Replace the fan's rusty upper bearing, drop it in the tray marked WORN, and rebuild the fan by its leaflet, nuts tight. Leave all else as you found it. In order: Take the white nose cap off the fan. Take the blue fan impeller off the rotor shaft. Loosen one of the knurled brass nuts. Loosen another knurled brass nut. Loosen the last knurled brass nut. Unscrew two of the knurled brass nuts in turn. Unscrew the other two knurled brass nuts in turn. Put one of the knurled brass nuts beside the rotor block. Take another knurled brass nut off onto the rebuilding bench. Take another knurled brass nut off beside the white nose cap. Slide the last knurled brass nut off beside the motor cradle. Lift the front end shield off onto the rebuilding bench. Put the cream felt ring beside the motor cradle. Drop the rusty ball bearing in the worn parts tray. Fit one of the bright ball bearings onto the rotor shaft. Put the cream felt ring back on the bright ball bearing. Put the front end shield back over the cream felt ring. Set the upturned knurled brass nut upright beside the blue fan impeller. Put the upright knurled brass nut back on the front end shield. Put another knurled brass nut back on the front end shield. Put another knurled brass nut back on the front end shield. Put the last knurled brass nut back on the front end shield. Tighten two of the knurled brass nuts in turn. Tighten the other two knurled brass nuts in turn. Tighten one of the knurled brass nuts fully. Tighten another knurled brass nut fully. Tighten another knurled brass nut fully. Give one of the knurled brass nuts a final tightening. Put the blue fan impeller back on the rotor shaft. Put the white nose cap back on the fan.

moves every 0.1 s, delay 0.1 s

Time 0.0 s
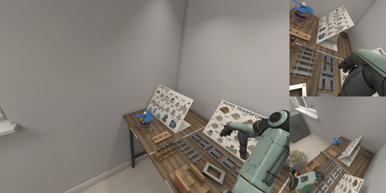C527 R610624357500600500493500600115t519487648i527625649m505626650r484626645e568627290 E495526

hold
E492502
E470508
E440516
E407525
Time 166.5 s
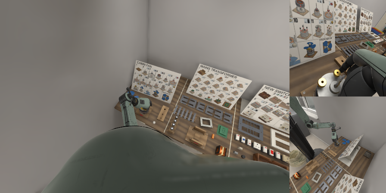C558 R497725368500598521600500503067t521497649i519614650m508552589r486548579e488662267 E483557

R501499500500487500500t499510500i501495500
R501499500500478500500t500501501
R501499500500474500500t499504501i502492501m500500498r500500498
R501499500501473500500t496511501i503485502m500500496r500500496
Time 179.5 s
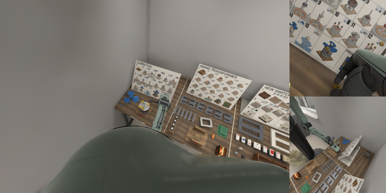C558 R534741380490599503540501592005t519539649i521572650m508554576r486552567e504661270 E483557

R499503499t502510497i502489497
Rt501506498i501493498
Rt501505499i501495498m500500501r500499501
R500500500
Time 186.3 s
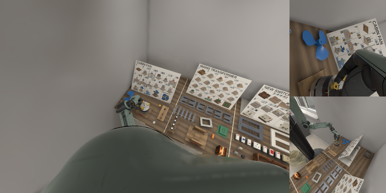C558 R488724366544590499503500600008t520536649i521574650m508553581r487548573e490665254 E483557

Ri500501500
Rt500498500i500503500
Rt499496500i499505500m500500502r500500502
Rt499496500m500499504r500500504
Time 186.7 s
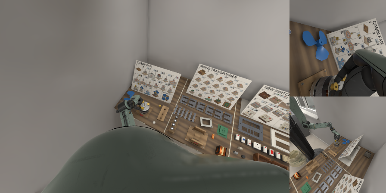C558 R488724366544590499503500600011t520535649i521576650m508553582r487548573e490665254 E483557

Rt499498500m500498505r500500505
R500500500500502500500m500499504r500500504
R500500500500514500500t500501500m500500503r500500503
R500500502500526500500m500501502
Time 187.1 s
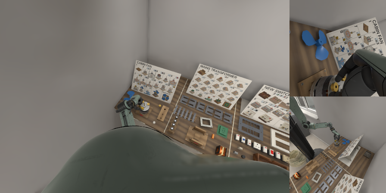C558 R488724366543590497507500600015t519532649i520580650m508551587r487548578e490665254 E483557

R500500504500531500500m500501502
R501500504499532500500
R501500503499532499500
R502499502500530499500t500502500i500497500
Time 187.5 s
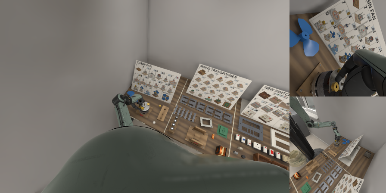C558 R488724366537590478551500586015t519532649i520580650m508552589r487548579e485662268 E483557

R501498500500519500500t500506500i501494500
R501499499499507500500
Rt500505500i501494500
Rt500501499i500498499
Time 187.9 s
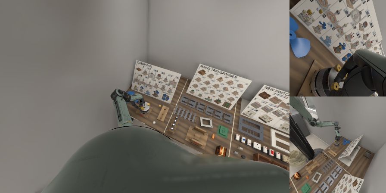C558 R488724366531590470569500572009t520536649i521575651m508553589r487548579e481658278 E483557

R500500500t500506498i500494498m500500499r500500499
Rt500510497i501490497m500499496r500500497
Rt501514496i502487496r500500496
R500500500500498500500m500500496
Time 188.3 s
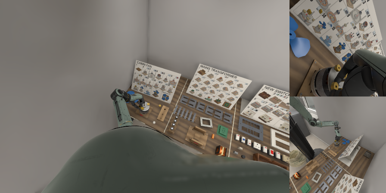C558 R488724366532590470569500572007t519537648i521574650m508552587r487548578e480658279 E483557

R499500499500486500500m500500496r500500497
R498500499500474500500t501511497i502490497m500500496r500500497
R499500498501469500500t501509498i502491498m500500496r500500497
R499500497501468501500t501511497i502490497m500500496r500501497
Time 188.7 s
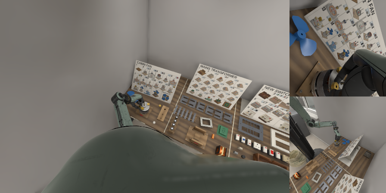C558 R488724366539590479548500588006t520538648i521573650m508552582r487548574e483661272 E483557

R499500497500468501500t500512497i501489497m500500496r500501497
R500500498500470500500i501487496m500500496r500501497
R500499499501482500500m500501497r500501497
R500497500i502488496
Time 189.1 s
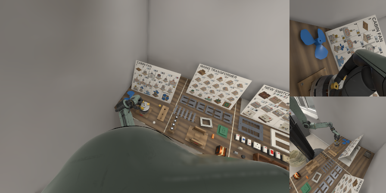C558 R488724366544590498505500600006t520538648i521573650m508552577r487550570e489665256 E483557

R500495500m500502499r500501498
R500494500
hold
hold
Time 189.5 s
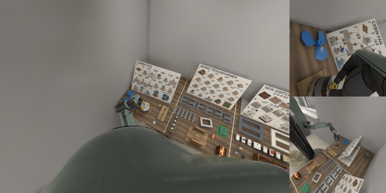C558 R488723366544590499503500600007t520538649i521572650m508554576r486551568e490665253 E483557

Ri501491498r500501500
R500502500499500500500t500505499i500497500m500499501r500501501
Rt500505498i500497499
Rt501506498r500500501
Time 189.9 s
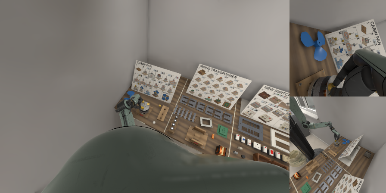C558 R488722366544590499503500600000t520542648i522566648m508554576r486551568e490665254 E483557

R500502499t500503499i500501500m500500502r500499503
R499501499500501500500t500496500i499508501m499499508r500499506
R499499500500507500500t499491501i498513502m499499511r500499506
R500497502499515500500t499489501i498514502r500499507
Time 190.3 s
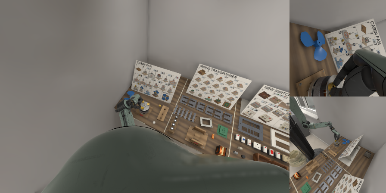C558 R487722366544590498506499600000t520541647i522569648m508553581r487550572e490665254 E483557

R500497503499523500500t500493501m500500506r500499506
R501498503500529500500i499503500r500498505
R501498502500531500500
R502498502499530500500i500499500
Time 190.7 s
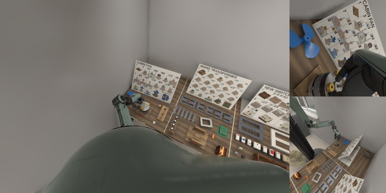C558 R488721366540590483541500591015t520532649i520580650m508552590r487549580e486663264 E483557

R502498502499525500500
R502499501500518499500
R501499500500509499500
R500499500
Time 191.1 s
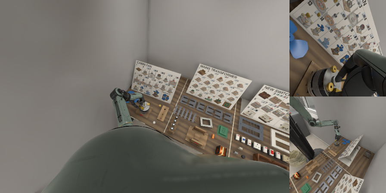C558 R488720366532590471568499573015t520532649i520580650m508552590r487548580e481659277 E483557

hold
hold
R500509501499501500500
R501516501499502501500t500501500i500498500
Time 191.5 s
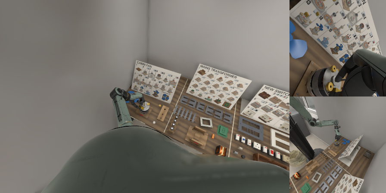C558 R488720366532590470569500572015t520532649i520580650m508552590r487548580e481658278 E483557

R501511500t500505500i501495500
hold
Rt500504500i500496500
Rt500499500i500496500
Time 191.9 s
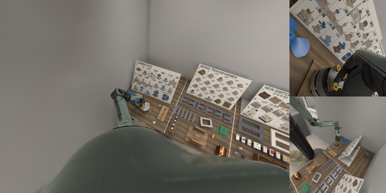C558 R488724366531590469570501571009t520536649i521575650m508552590r487548580e480657280 E483557

R500501500i500498500
Rt500505499i501496499m500500499r500500499
Rt500510497i501492497m500500496r500500496
R500501499500498500500t501514496i502489496
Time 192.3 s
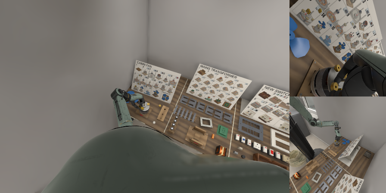C558 R488724366531590469570501571008t520536649i521573650m508552589r487548580e480657279 E483557

R499501499500486500500m500500496r500500496
R498501499500474500500t501512497i502489497m500500496r500500496
R498500498500469500500m500500496
R499500497501468501500m500500496r500500497
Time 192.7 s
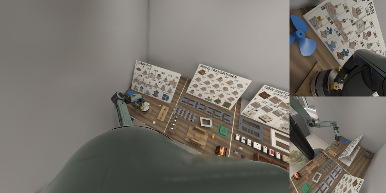C558 R488724366538590478550501587007t520537648i522573650m508553584r487548574e483660272 E483557

R499500497501467501500m500500496r500501497
R499500498500470500500t500508498i501491497m500500498r500500498
R500500499500481500500t500503499i500497499m500500501r500500501
Rt500499500i500501500
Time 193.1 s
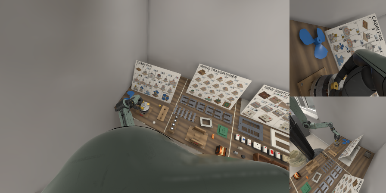C558 R488724366544590496507501600007t520538648i521574650m508553580r487549571e489665257 E483557

Rm500500502
Rt500499500
R500500500t500499500i500501500
Rt500497500i500503500
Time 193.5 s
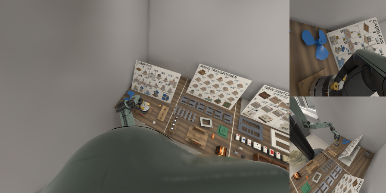C558 R488724366544590498504501600009t520536648i521575650m508553582r487548573e490665255 E483557

Rt500497500
hold
Ri499502500m500500503r500500503
R500500500500502500500r500500505
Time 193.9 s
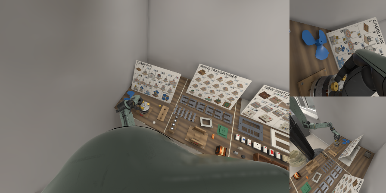C558 R488724366544590498504500600013t520533648i521578650m508553582r487548573e490665255 E483557

R500500501500514500500r500500505
R500500502500526500500m500500503r500500504
R501500503500531500500
R501500504500532500500m500500503
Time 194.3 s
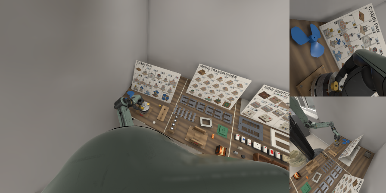C558 R488724366541590487530500595014t520533648i521580650m508552586r487548579e487664261 E483557

R501500503500532500500m500500503
R501499502499530499500i500498500
R501499500499519499500t499503501i500495500
hold
